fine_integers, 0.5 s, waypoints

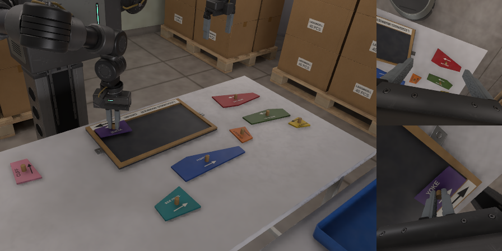R 372 -32 34, 0 0 -100, -73 -69 0, 11. L 391 416 267, 0 0 -100, 0 100 0, 110. Base. Camera 1181 -538 691, -56 60 -57, 69 72 8
37183,-3161,3371,28841,-12384,0,1148,39077,41642,26717,-12,31413,-4,11000,0,0,0

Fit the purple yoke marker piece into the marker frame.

36913,-3380,2623,28849,-12381,2,0,39071,41647,26718,-12,31411,0,11000,11,0,3
